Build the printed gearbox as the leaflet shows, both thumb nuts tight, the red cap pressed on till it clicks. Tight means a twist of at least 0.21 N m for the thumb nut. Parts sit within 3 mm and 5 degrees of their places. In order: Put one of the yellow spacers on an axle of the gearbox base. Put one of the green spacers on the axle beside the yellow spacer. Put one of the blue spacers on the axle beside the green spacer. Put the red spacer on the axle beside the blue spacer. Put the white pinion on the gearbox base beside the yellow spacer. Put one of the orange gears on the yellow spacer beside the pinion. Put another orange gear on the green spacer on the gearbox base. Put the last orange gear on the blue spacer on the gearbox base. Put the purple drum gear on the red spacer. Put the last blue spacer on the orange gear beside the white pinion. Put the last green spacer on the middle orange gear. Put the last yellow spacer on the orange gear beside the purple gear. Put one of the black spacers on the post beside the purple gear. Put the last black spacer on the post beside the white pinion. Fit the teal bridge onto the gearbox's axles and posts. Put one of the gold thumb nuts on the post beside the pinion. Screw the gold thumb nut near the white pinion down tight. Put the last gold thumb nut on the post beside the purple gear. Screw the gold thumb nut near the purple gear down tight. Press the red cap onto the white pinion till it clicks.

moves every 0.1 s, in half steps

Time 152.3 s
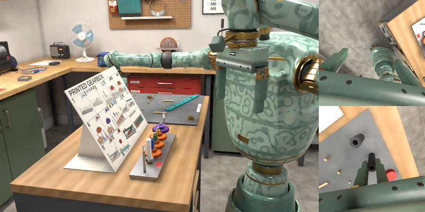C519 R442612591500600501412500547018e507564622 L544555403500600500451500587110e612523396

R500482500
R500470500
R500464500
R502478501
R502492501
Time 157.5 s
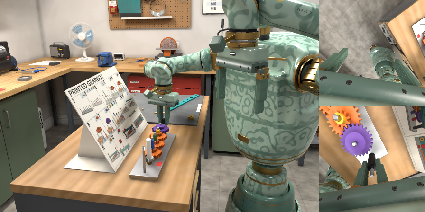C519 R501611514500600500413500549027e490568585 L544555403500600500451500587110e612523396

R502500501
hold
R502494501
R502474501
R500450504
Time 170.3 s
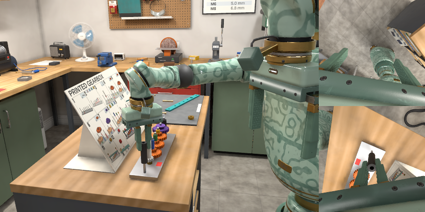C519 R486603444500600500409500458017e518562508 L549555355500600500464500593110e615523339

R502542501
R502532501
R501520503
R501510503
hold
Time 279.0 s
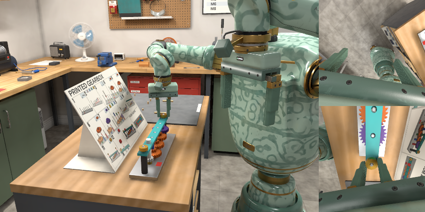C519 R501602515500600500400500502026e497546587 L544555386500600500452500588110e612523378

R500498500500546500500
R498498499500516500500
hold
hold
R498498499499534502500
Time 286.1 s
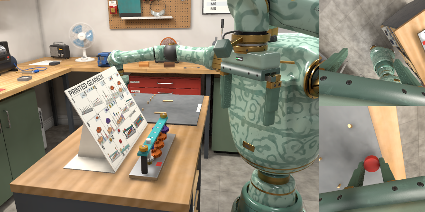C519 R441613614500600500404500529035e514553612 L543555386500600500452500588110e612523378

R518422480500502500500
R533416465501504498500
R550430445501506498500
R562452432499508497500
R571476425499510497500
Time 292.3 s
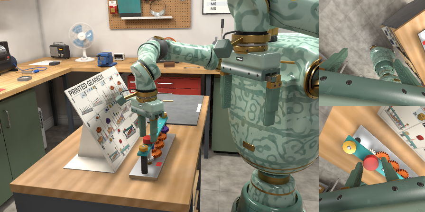C519 R488599458500600500435500576045e495538530 L543555386500600500452500588110e612523378

R504444505
R510434508500500500525
R515424518
R523420529
R526424535
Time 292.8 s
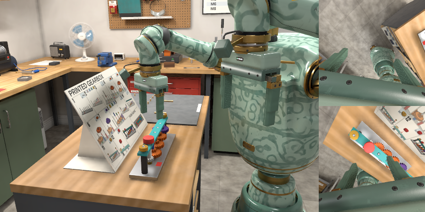C519 R492580463499600499434500576070e497526535 L544555386500600500452500588110e612523378

R526432535
R521448528
R515466518
R509482509
hold
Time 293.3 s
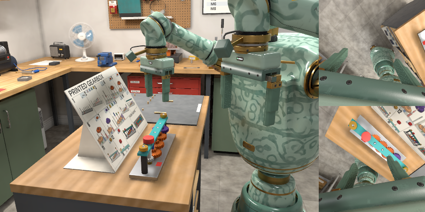C519 R496570468500600499435500576070e500518541 L544555386500600500452500588110e612523378

hold
hold
hold
hold
hold
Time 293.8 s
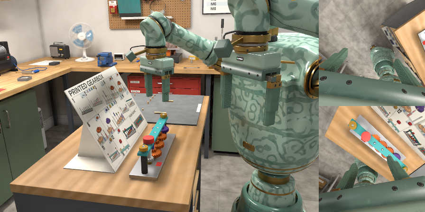C519 R496570468500600500435500576070e500518541 L544555386500600500452500588110e612523378

hold
hold
hold
hold
hold
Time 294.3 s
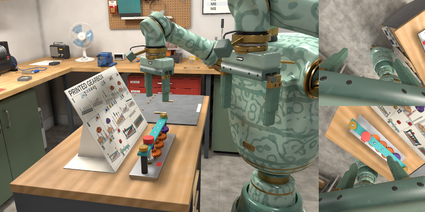C519 R496570468500600500435500576070e500518541 L544555386500600500452500588110e612523378

done
